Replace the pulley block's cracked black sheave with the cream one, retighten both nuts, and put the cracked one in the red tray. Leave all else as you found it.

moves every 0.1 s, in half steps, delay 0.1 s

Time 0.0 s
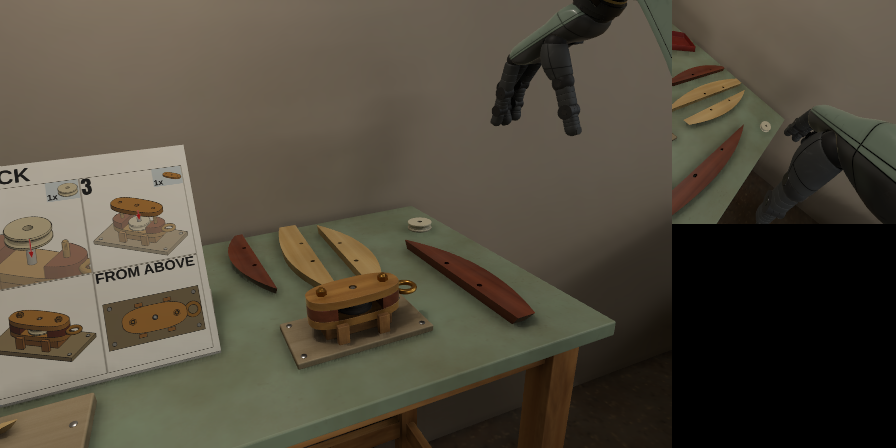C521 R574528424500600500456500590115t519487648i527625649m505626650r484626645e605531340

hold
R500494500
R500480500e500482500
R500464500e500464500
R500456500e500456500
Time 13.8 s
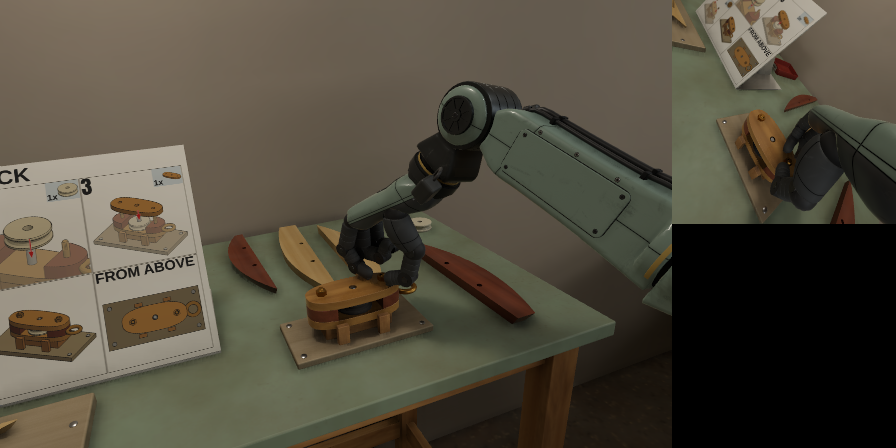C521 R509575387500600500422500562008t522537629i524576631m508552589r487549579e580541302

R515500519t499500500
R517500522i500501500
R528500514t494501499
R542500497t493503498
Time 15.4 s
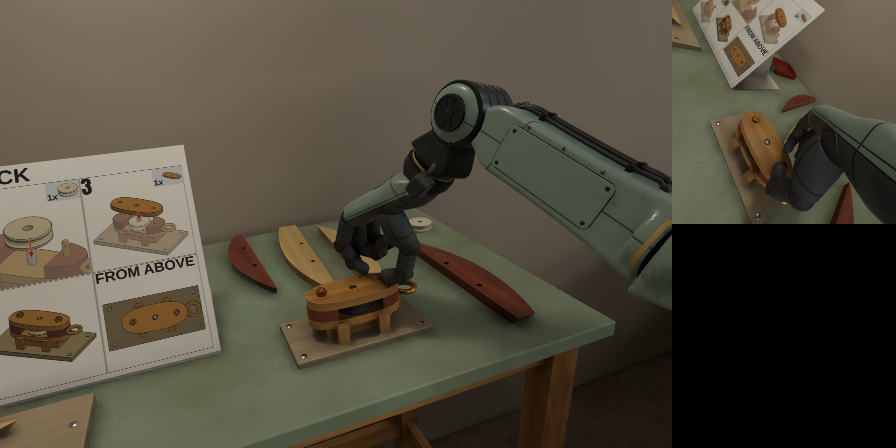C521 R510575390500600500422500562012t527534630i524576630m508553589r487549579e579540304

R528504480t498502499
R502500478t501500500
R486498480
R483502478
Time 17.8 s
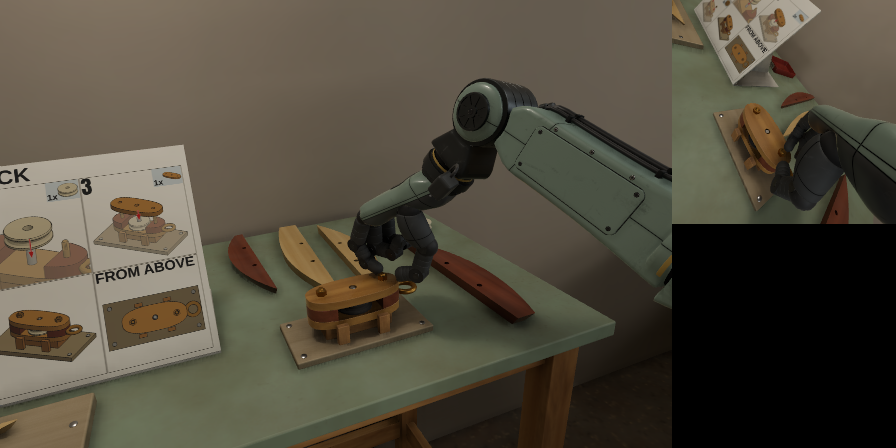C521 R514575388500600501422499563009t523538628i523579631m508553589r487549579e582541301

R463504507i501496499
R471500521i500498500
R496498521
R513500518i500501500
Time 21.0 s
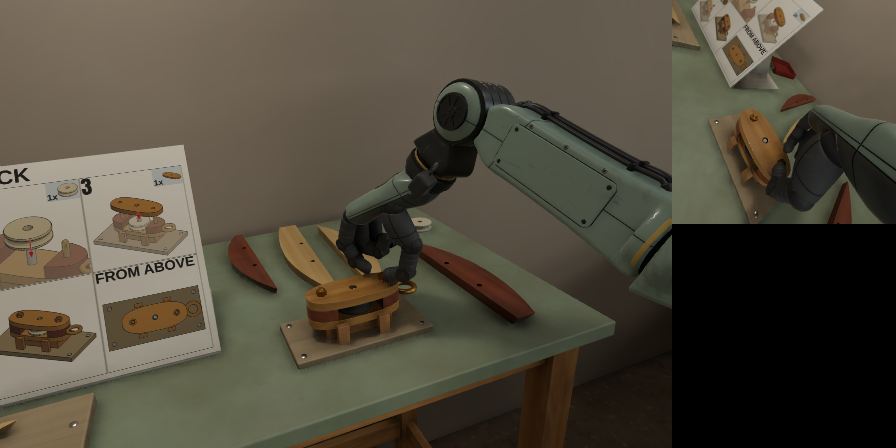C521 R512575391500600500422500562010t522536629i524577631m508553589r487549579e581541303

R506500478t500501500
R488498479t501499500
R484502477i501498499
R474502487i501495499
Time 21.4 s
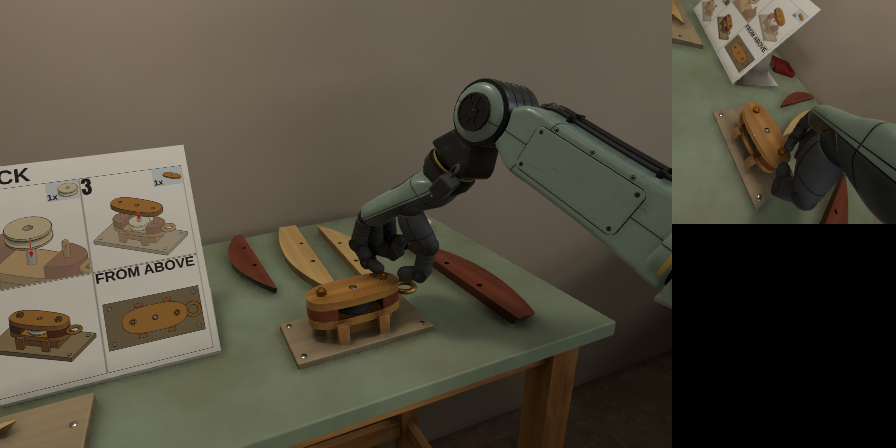C521 R514575388500600500422499563010t521537629i523580632m508553589r487549579e582541301

R461502508
R469498522i500497499
R497500523i499500500
R514500520i500501500
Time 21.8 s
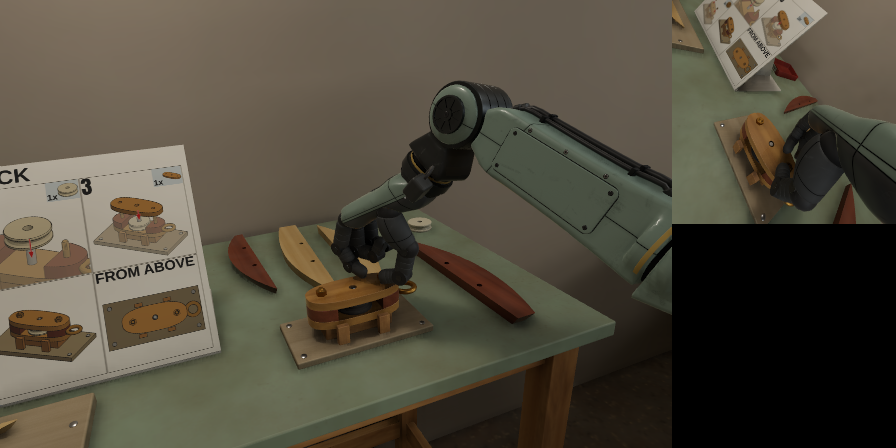C521 R508575388500600500422500562010t522535629i524575631m508553589r487549579e579540303

R517500522t498503499
R513500523t495503499
R504500516t495504499
Rt496505499
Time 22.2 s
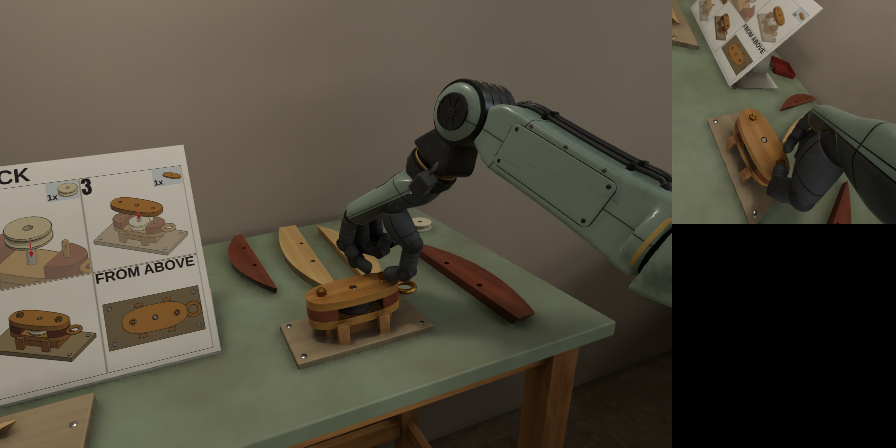C521 R511575391500600500422500562011t524534629i524576631m508553589r487549579e579539305

Rt498505498
hold
Rt501504498
R511498491t502504498
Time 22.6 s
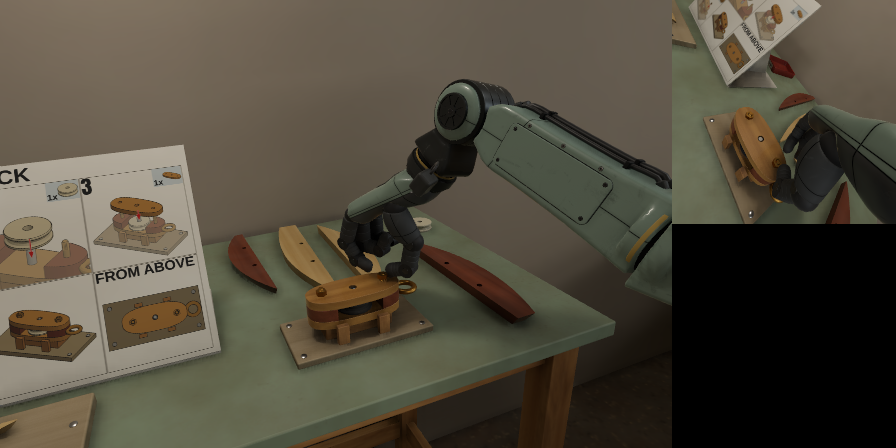C521 R511575392500600500422500562010t519536629i524576631m508553589r487549579e579539305

R532498480t503504499
R529498474t503502499
R508500477t502498501
R490500483
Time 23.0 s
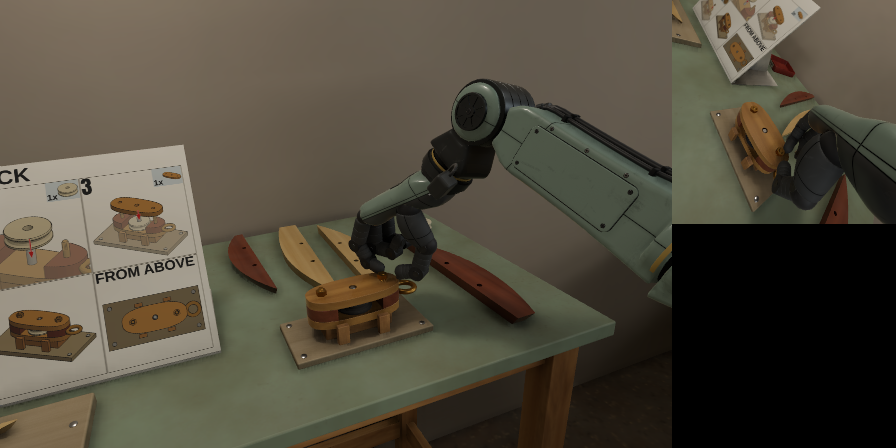C521 R515575389500600500422500562006t522540628i524577631m508553589r487549579e582541301

R485502481t500497501
R475504489i501496498
R463502507i501495498
R470498519i500497499
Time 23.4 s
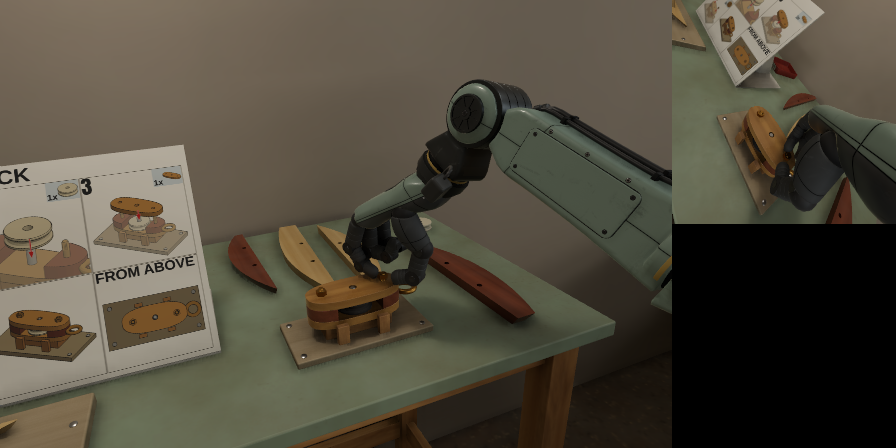C521 R512575386500600500422500563009t522537629i524577631m508553589r487549579e581541300

R496500521i499500500
R511502519
R516500523i500501501
R527502515t495502500
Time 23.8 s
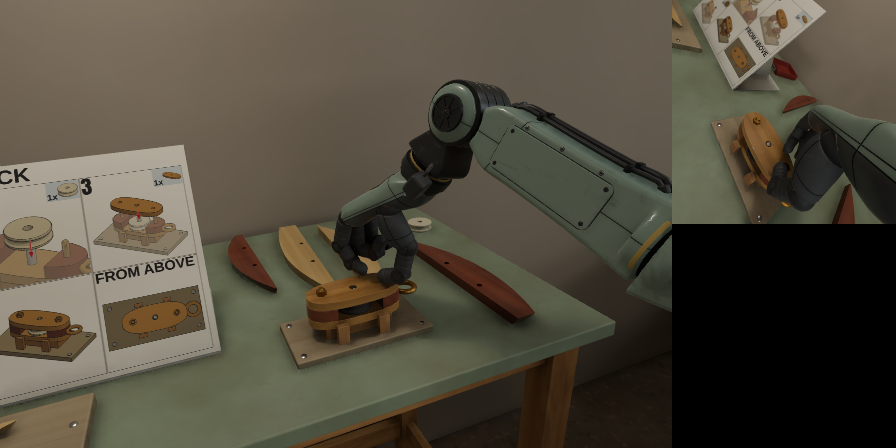C521 R508575389500600500422500562010t527535629i524575630m508553589r487549579e579540304

R542502497t493504498
R531502482
R506500478t500501500
R488498479
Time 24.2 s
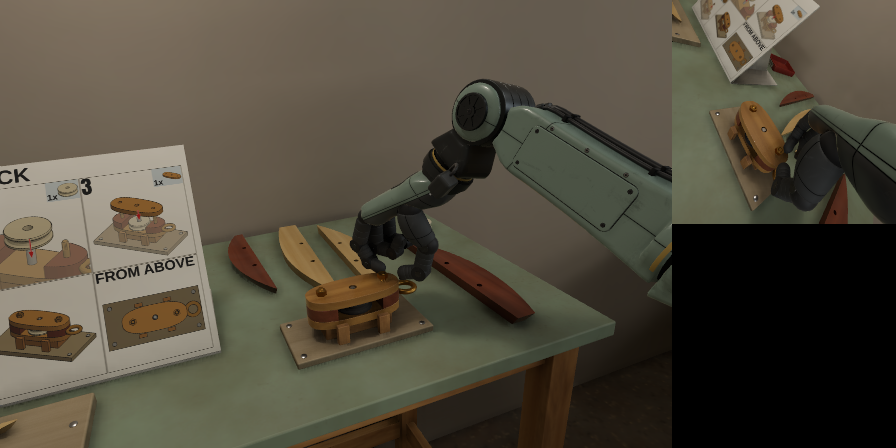C521 R515575389500600500422500563008t520537628i524576631m508553589r487549579e582541302

R484502477t502499501
R474504487i501496498
R461502508
R468498520
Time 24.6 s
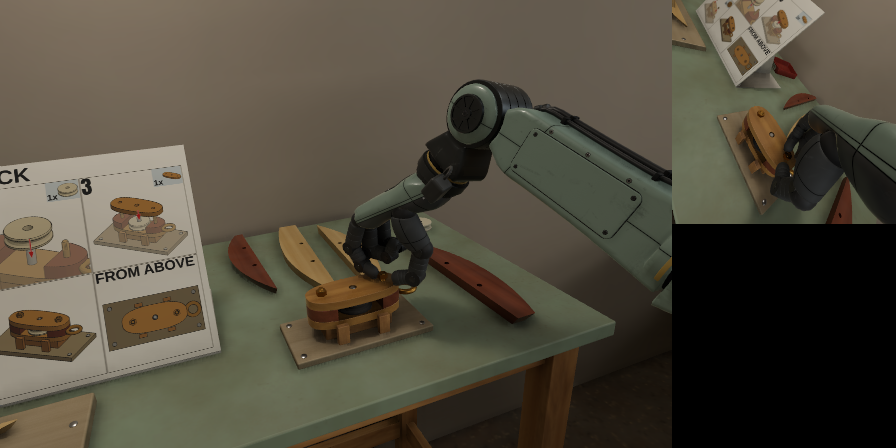C521 R512575386500600500422500563009t522537629i523577631m508553589r487549579e581541300

R496500521
R514500520i500500501
R517500522t498502499
R526502513t496503498
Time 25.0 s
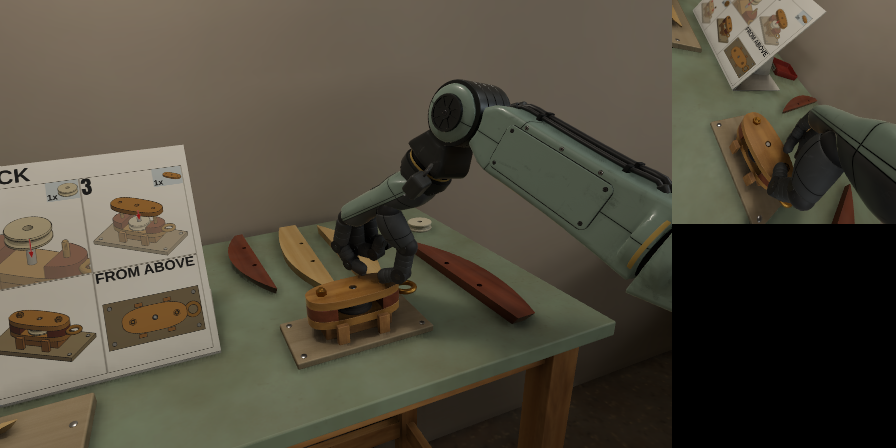C521 R509575389500600500422500562011t526534630i524576630m508553589r487549579e579540304

R538502494t496504498
R530502481
R506500478
R488498479t501500501
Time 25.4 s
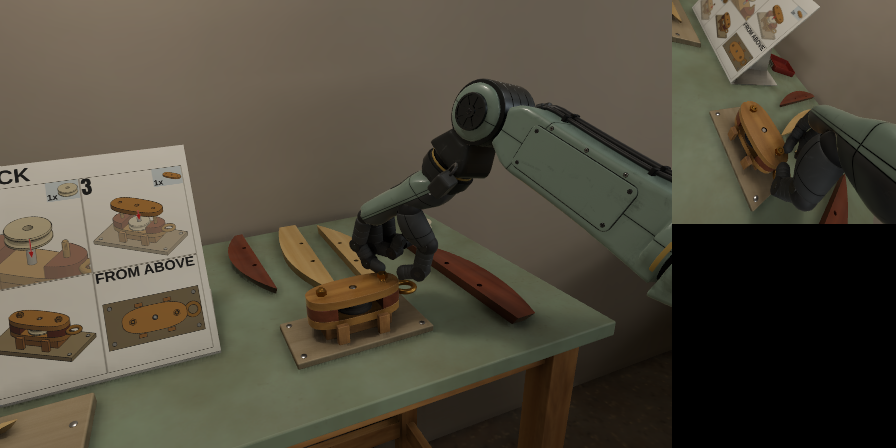C521 R515575389500600500422500562008t522537628i524576631m508553589r487549579e582541302

R484502477t501499501
R475504489i501496498
R461502508i500495497
R470498519
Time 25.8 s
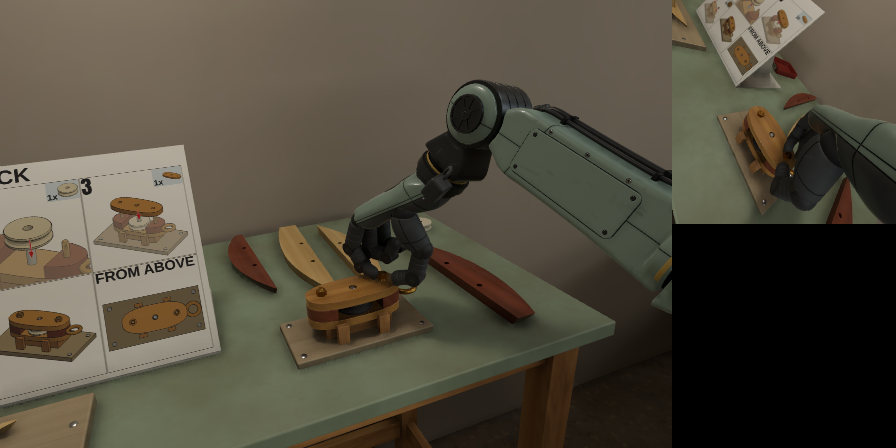C521 R512575386500600500422500563009t522537629i524577631m508553589r487549579e581541300

R497500520i499500500
R514500520i500501501
R516500523
R526502513t496503499
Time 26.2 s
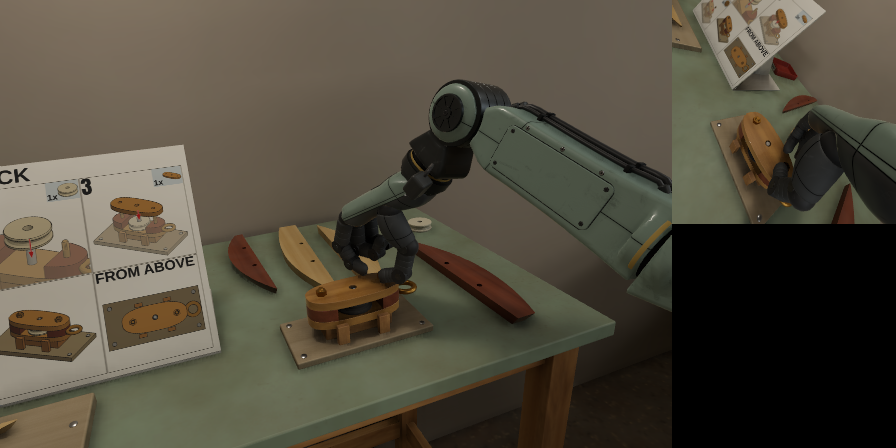C521 R509575390500600500422500562011t526534630i524576630m508553589r487549579e579539305

R538502494
R528504480
R503500477
R488498479t501500500
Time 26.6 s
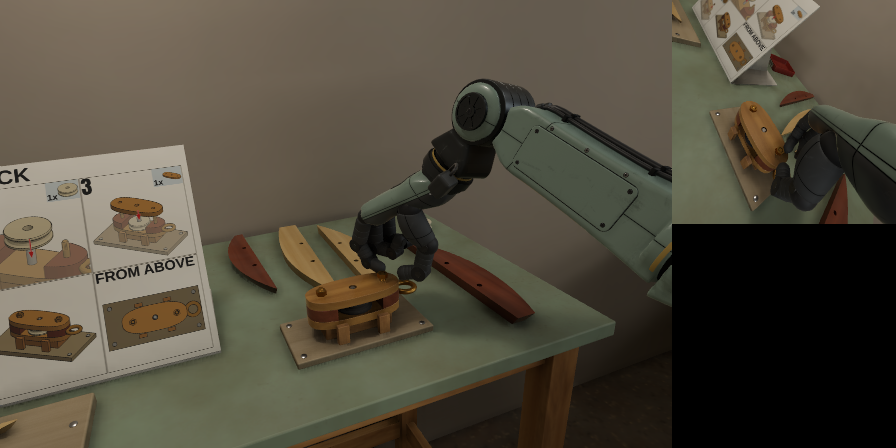C521 R515575389500600500422500562009t521537629i524576631m508553589r487549579e582541302

R485500478
R485502486i501496498
R481502499i501495498
R487498514i500496498
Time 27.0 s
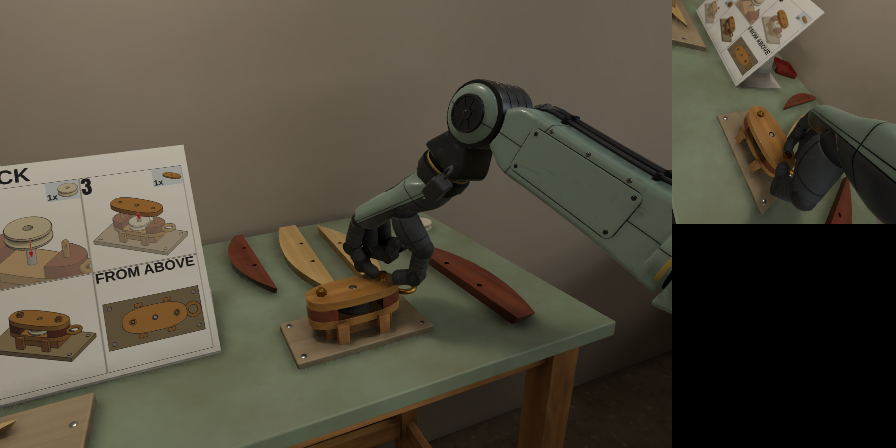C521 R512575386500600500422500563010t522537629i523578631m508553589r487549579e582542300

R500494521i500499500
R507494517
Ri500501501
hold
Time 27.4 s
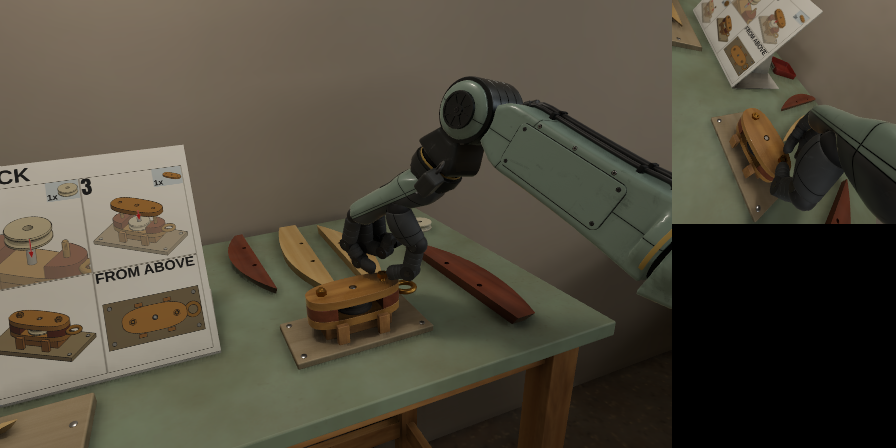C521 R511574389500600500422500562008t522537629i524575630m508553589r487549579e580540303

R499500498
hold
hold
R500500500500520500500
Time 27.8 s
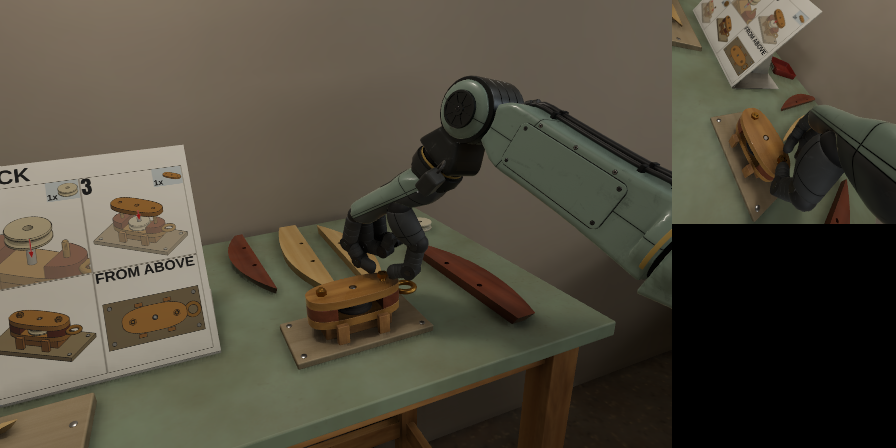C521 R511574389500600500422500562008t522537629i524576631m508553589r487549579e580540303

R501500497500542500500
R502498495500556500500
R502498496500562500500
R502500499502564499500
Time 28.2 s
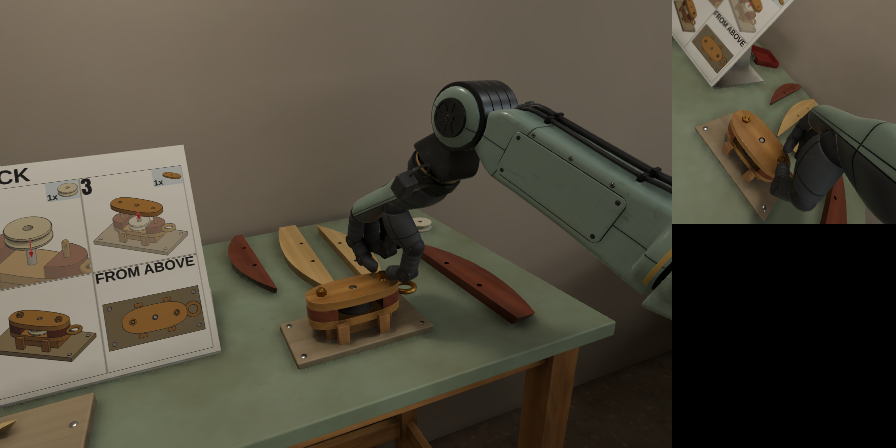C521 R512574389500600500441500581008t522537629i524576631m508553589r487549579e580541299

R502500499502564499500
R501498497500558500500
R501498497499550498500
R500500500501532497500
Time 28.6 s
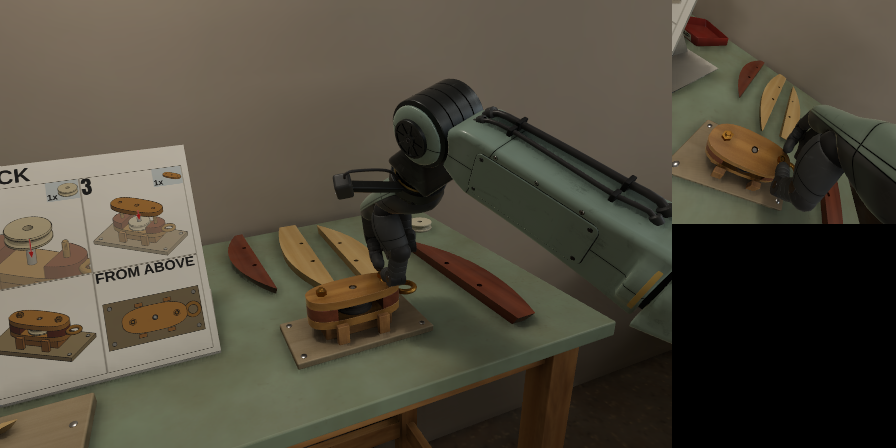C521 R512574388499600500485500599008t522537629i524576631m508553589r487549579e576541297

hold
R500500500500502500500
hold
Ri500499500
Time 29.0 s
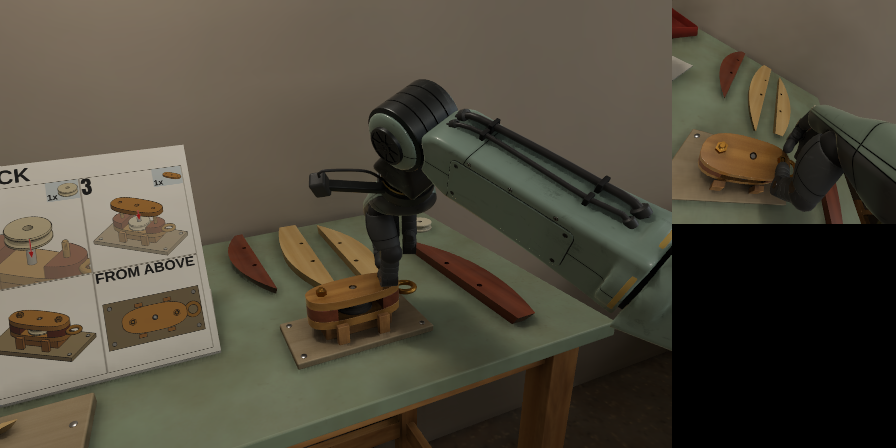C521 R512574388500600500500500600008t522537629i524576631m508553589r487549579e574540298

Rt500504500i500495500
hold
Ri501495500
Rt500502500i501495500
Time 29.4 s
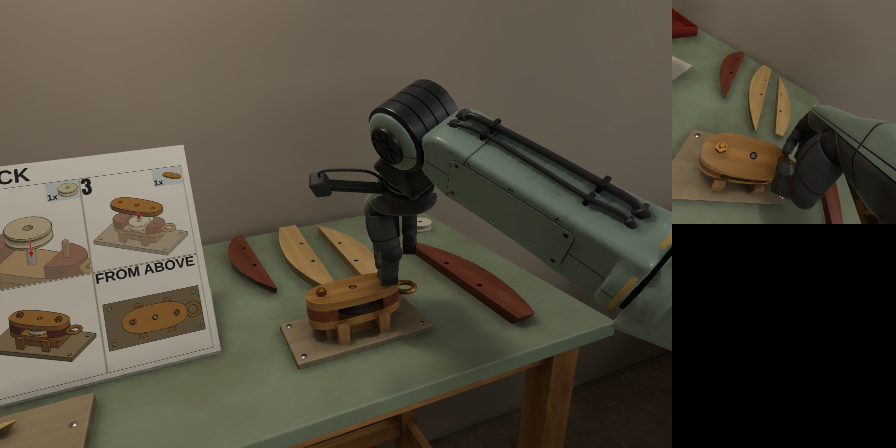C521 R512574388500600500499500600003t522540628i524572631m508553589r487549579e574540298

Rt500502500i501495500
Rt500503500i500495500
Rt500499500i500499500
Rt500502498i500497497m500500499r500500499
Ri501496497m500500497r500500497
R499500498500502500500t500504499i501495498m500500496
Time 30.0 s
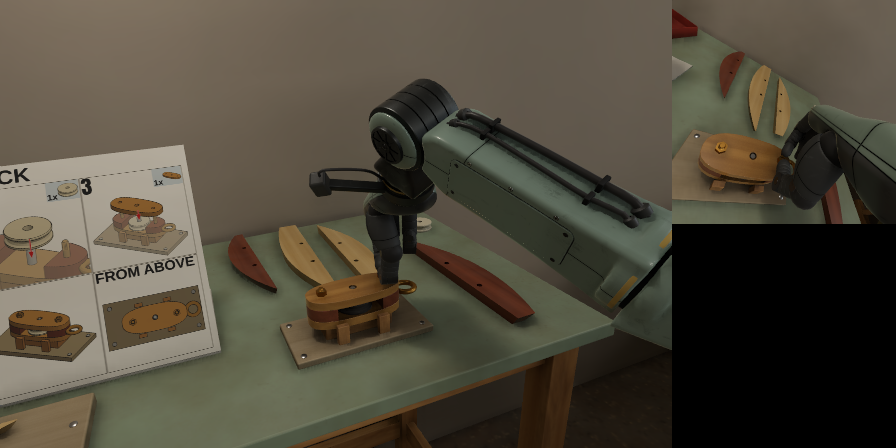C521 R512574388500600500499500600000t522541628i524568631m508553589r487549579e574540298

R501500497500520500500t500505499m500500496r500500497
R501502497500546500500i501494497m500500496r500500497
R500504496499564498500t501506498i501493497m500500496r500500497
R500504496499574498500t501506497i501493496r500501497
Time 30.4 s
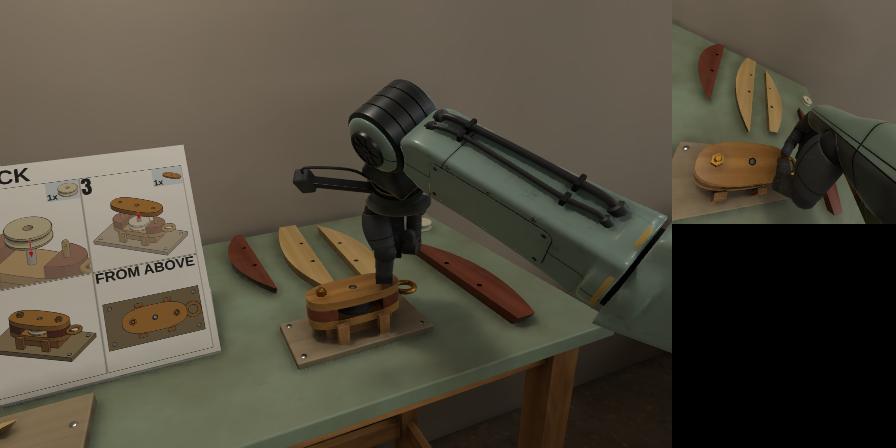C521 R512574388499600500523500597000t522542629i525568631m508553584r487549575e571539299

R500504496499574498500t501507497i501492496m500500497r500501497
R498504497499566498500i502491496
R499502498499532498500t501508496i502491495m500501497r500501498
R500502500500484500500
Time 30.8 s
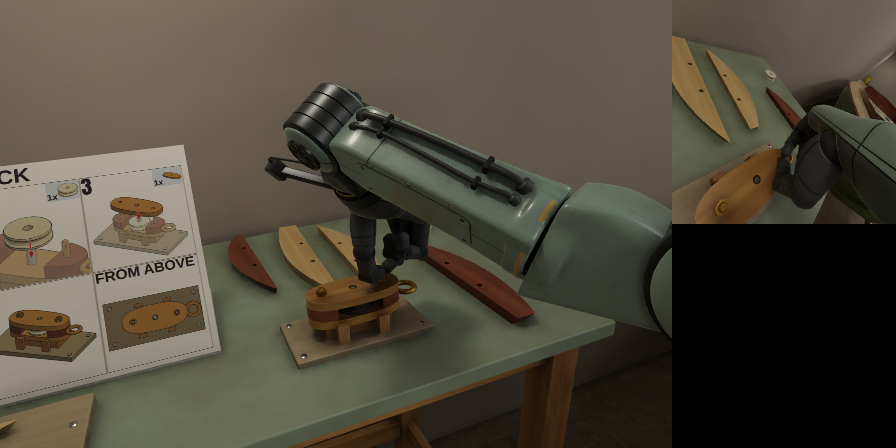C521 R512574388500600500567500574000t522542629i525568631m508553580r487550571e559533306

R500502500500450500500t501509496i501490495m500501498r500501498
R499502503500434500500
R499502503500428500500t501510495i502489494m500500498r500501498
R499504503500426500500
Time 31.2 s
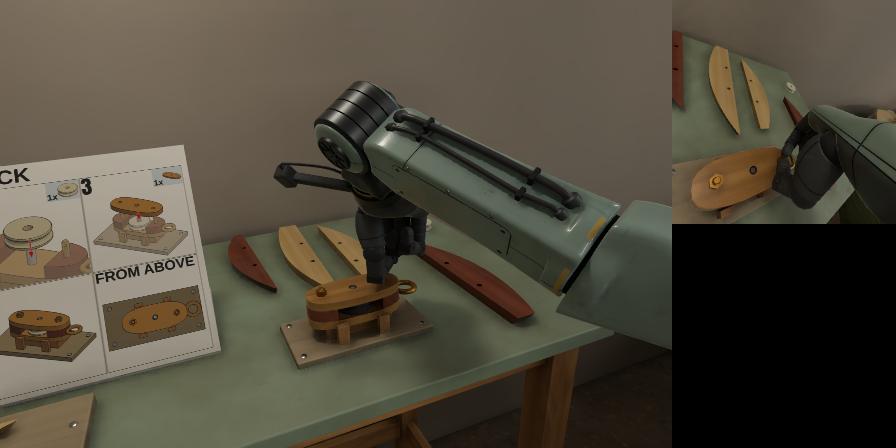C521 R512574388500600500535500594000t522542629i524568631m508554578r487551569e565536302

R499504503500426500500
R498502501500428500500
R498502501501430502500
R498502501501432502500
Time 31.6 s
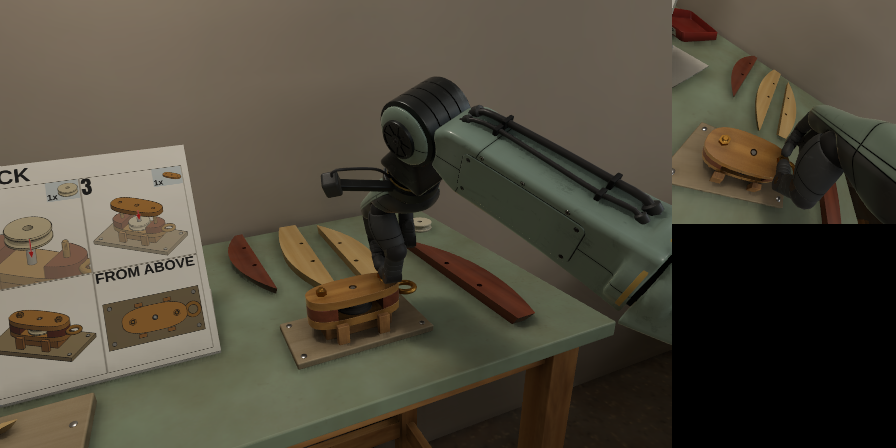C521 R512574389501600500481501598000t522542629i524568631m508554576r487552568e575541298

R498502501501432502500
R497502499500432500500
R497502499500432500500
R497502499501432502500
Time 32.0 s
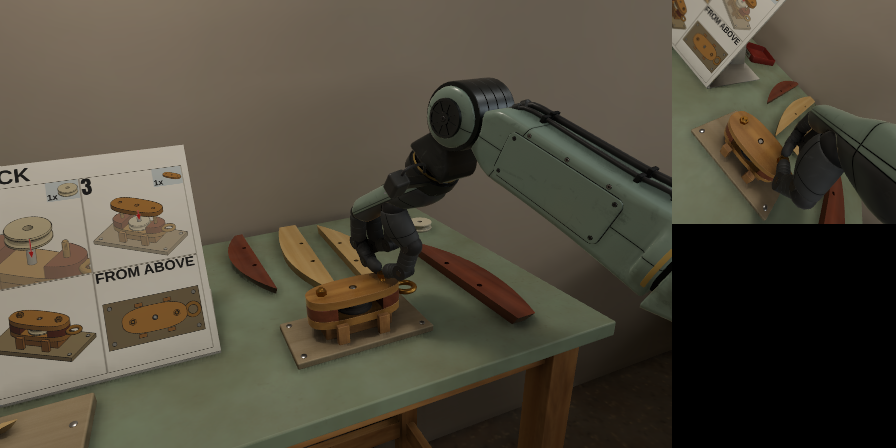C521 R512574389501600500435501576000t522542629i524568631m508554576r487552568e580541300

R497504499501434502500
R497504499500432500500
R497502499500428500500
R497502499498434501500
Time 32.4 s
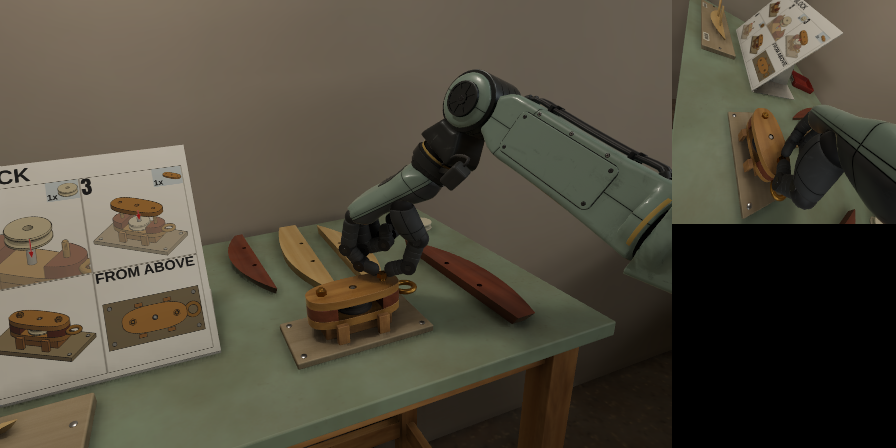C521 R511574389500600500406500534000t522542629i524568631m508554576r487552568e579538308

R499502498498446501500
R499500498500458500500
R499496498500470500500
R500490500500480500500
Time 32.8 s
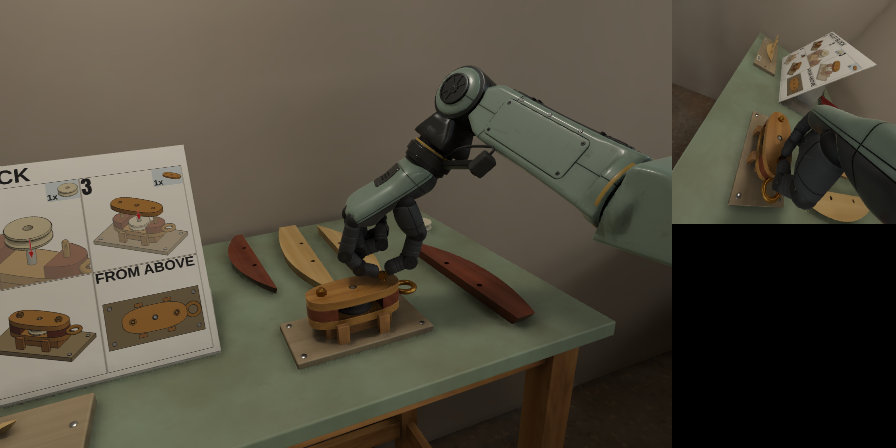C521 R510574389500600500400500496000t522542629i524568631m508554576r487552568e577533318

R500484500500486500500
R500478500500492500500t502509496i502491495m500500499r500500499
R500478500t501506497i501494497
R500486500t501505498i501495498
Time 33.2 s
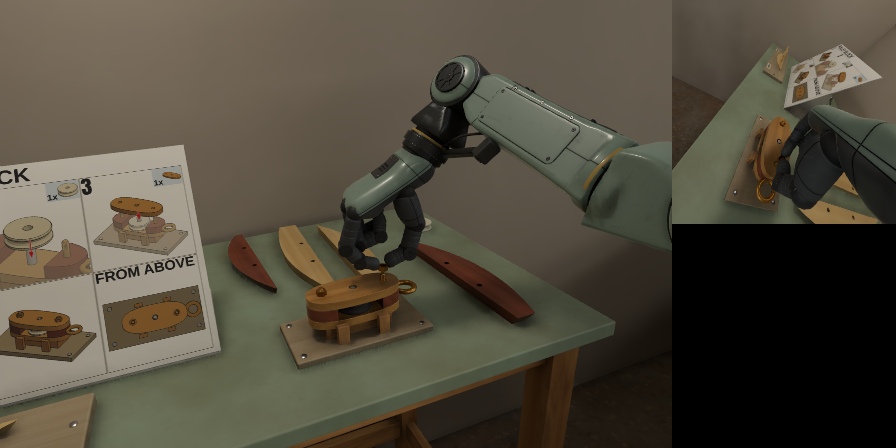C521 R511570389500600500401500487000t522542629i525568631m508554576r487552568e576531322

hold
hold
R515496519500502500500i501495497
R531494542500506500500
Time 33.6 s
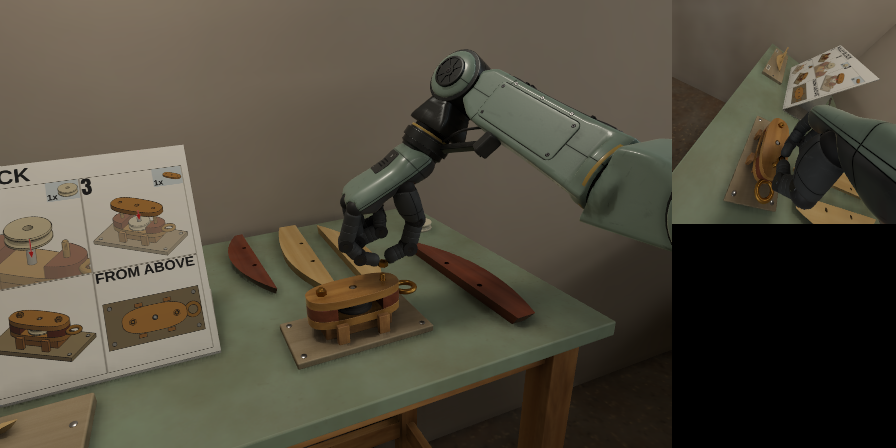C521 R511569389500600500401500487000t522541629i525567632m508554575r487552567e575531322

R544506558498512501500
R551524565500516500500
R551536565500516500500
R547546558500518500500t501506497i501494497
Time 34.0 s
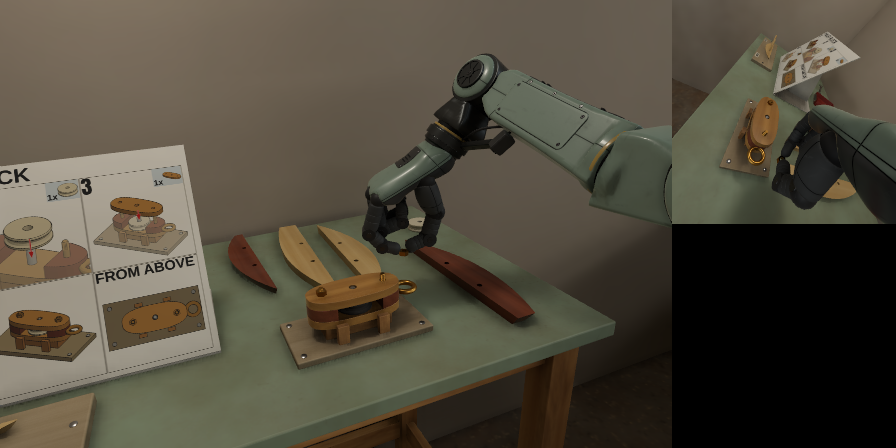C521 R522573404500600499400500498000t522541629i525567631m508554575r487552567e580527330

R537560546503518501500t501507496
R525572532503514501500t501508496i501493496
R514566517502510499500t501509495i502492495
R506550506503506498500t501510495i502491495
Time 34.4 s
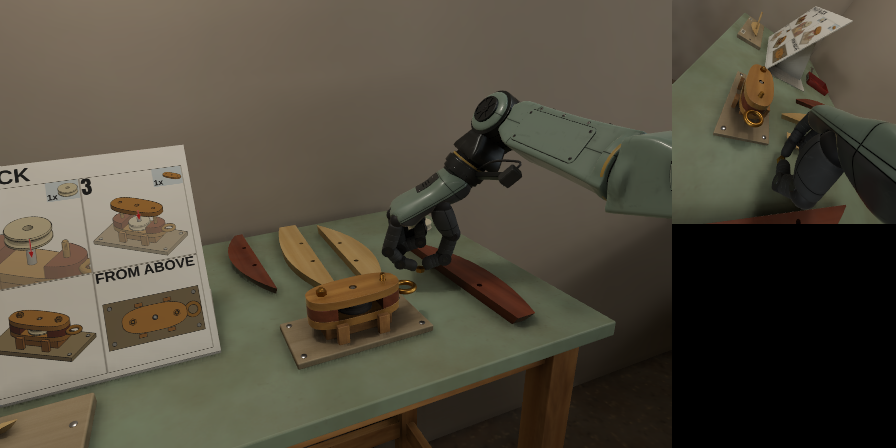C521 R528586411499600499400500508000t522541629i524567631m508554575r487552567e582525332

R500536500i502490495
R499526498502502499500
R500514500
hold
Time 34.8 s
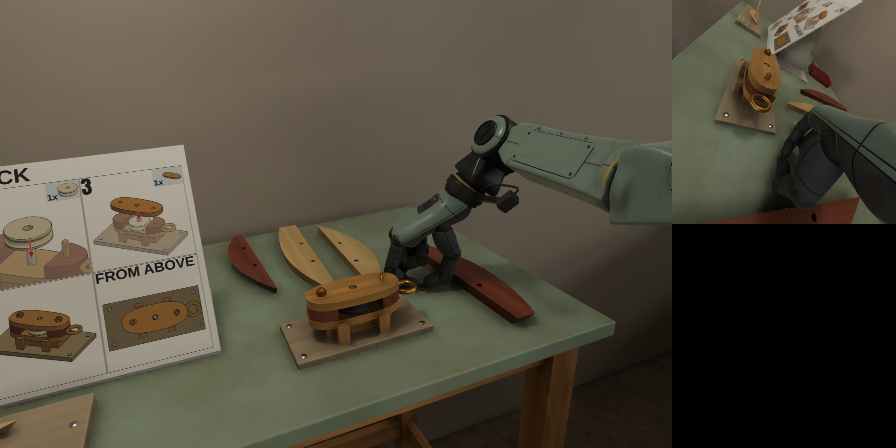C521 R528593412500600500401500511000t522541629i525567631m508554575r487552567e582525332

hold
Rt501508496i501493496
Rt500503499i500497499
Rt500499500i500501500
hold
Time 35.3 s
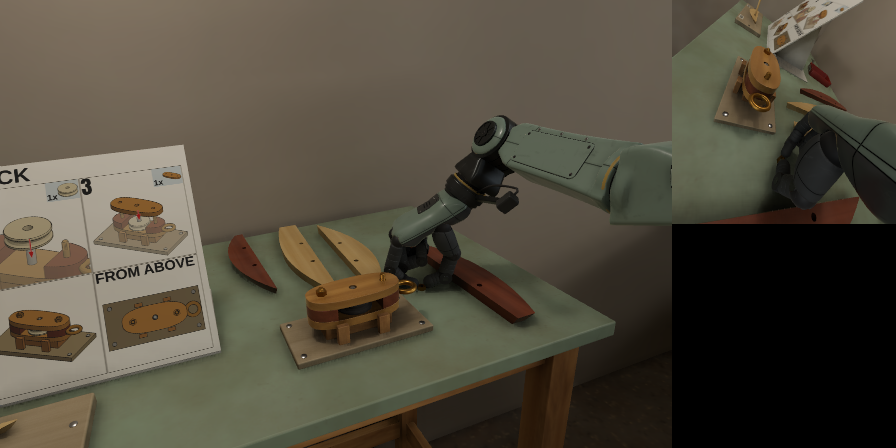C521 R528593412500600500401500511000t522541629i525567631m508554575r487552567e582526332

Rt500498500i500502500
hold
Rt500496500i500503500
Rt500494500i499508500m500499504r500499503
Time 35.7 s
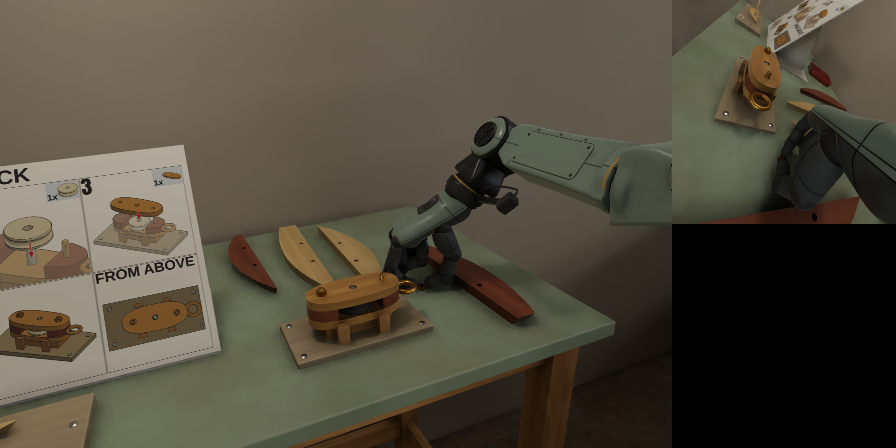C521 R528593412500600500401500511003t522540629i525569631m508554575r487552567e582526332

Rt500496500m500499507r500499506
Rt500499500i499505499m500501508r500499506
R499496498t500501500m500500507r500499507
R499476498501506502500m500500507r500499506
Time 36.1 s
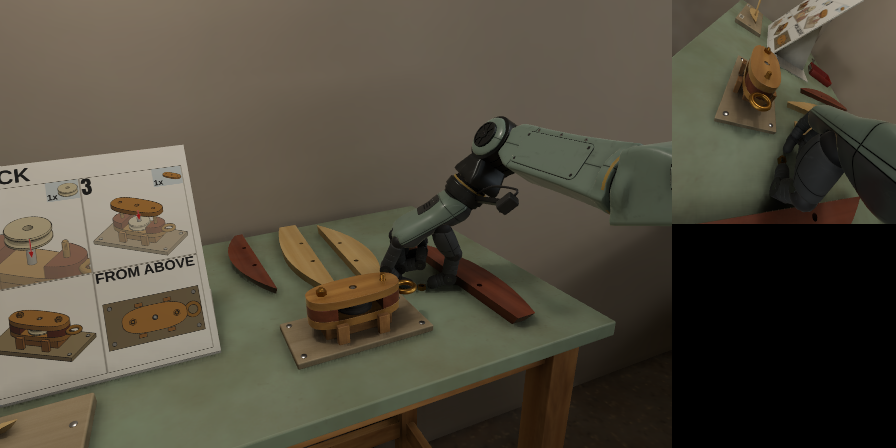C521 R528593412500600500401500511011t522535629i524576631m508553582r487550573e582526332

R496456498501514502500t500501500r500498505
R490446490500528500500i500499500
R480442481499540498500
R469446474500548500500m500500501
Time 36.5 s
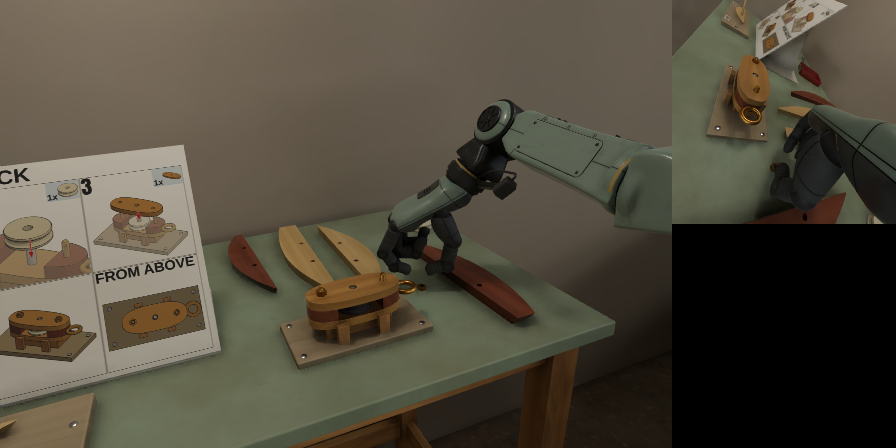C521 R527585411500600500403500522010t522536629i524577630m508553589r487548579e583529327

R463454471500554500500
R460464465498556501500
R457470465500554500500
R457476465500554500500
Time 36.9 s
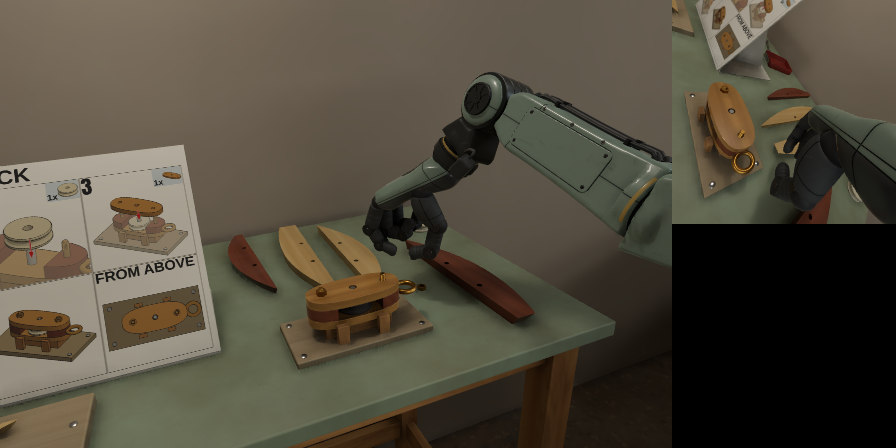C521 R519574404500600500422500563009t522537629i524576630m508553589r487548579e580537311

R457480465500556500500
R456484463500556500500
R455484461500554500500
R453484462500556500500
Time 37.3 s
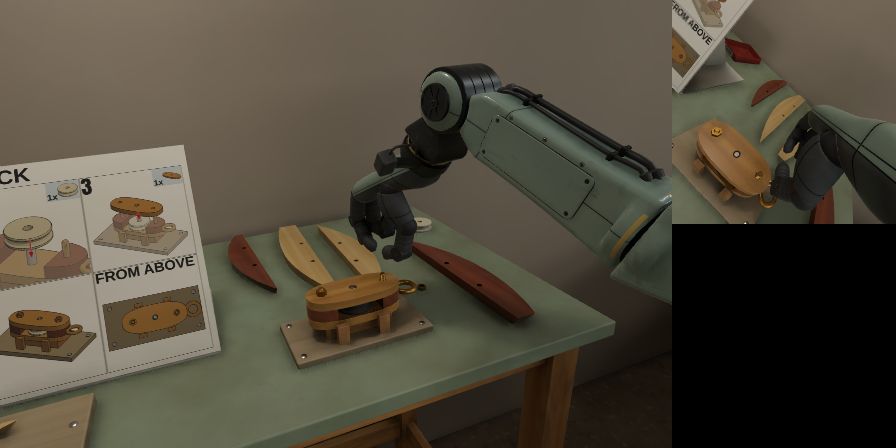C521 R511570397499600500451500587009t522537629i524576630m508553589r487548579e576539305

R451488459499558498500
R447490454499558498500
R444494454499556498500
R446508457499552498500
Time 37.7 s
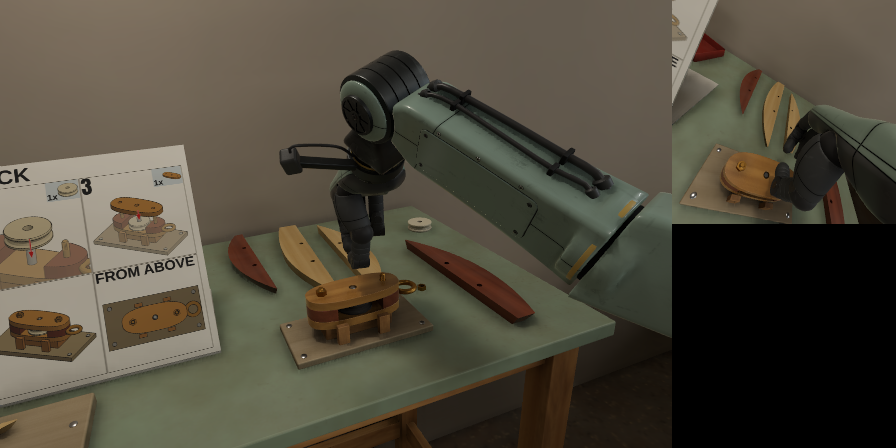C521 R500567388499600500493500600009t522537629i524576630m508553589r487548579e567537302

R457522465499542498500
R475528480499526498500
R492528493500512500500
R499528498
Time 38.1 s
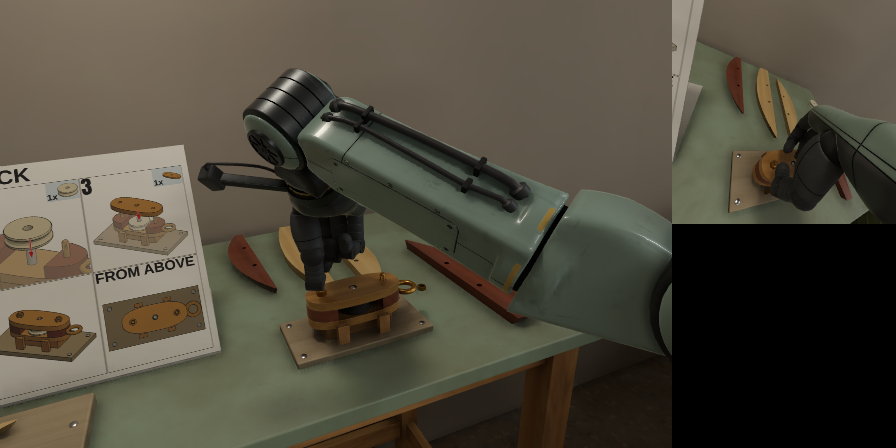C521 R491570380500600501524499597009t522537629i524576630m508553589r487548579e556533301

R502524499
R502514499
hold
hold
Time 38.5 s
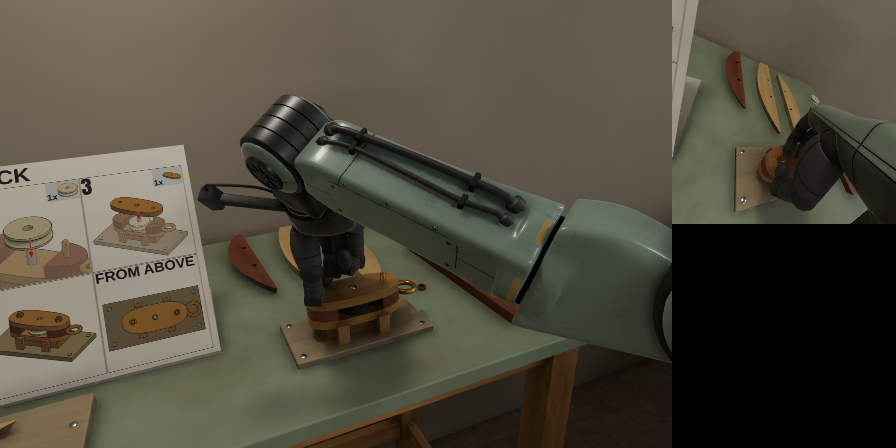C521 R491575380500600501526500597009t522537629i524576630m508553589r487548579e557533301

hold
Rt500502500i500498500
Rt500504500i500495500
hold
Rt500503500i501495500
Ri501495500
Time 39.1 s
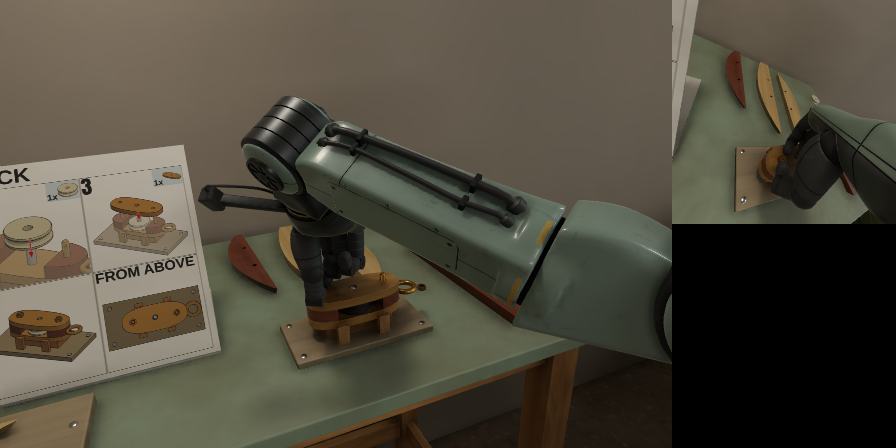C521 R491575380500600500526500597004t522540629i524572631m508553589r487548579e557533301

Rt500502500i501495500
Rt500503500i500495500
Rt500500499i500499499
R498500501500492500500t501503498i501497498m500500498r500500499
